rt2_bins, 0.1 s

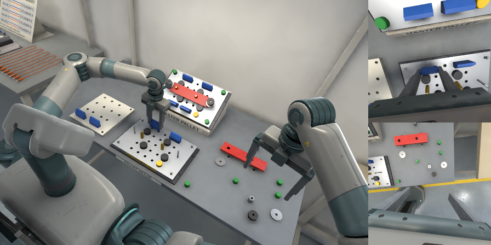R 402 -422 312, 0 0 -100, -25 -97 0, 128. L 579 114 71, 0 0 -100, 0 -100 0, 57. Base. Camera -45 -347 867, 64 31 -71, 52 -85 9

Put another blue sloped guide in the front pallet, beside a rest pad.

0 128 128 128 128 128 128 0 128 128 126 128 128 128 162 128 128 128
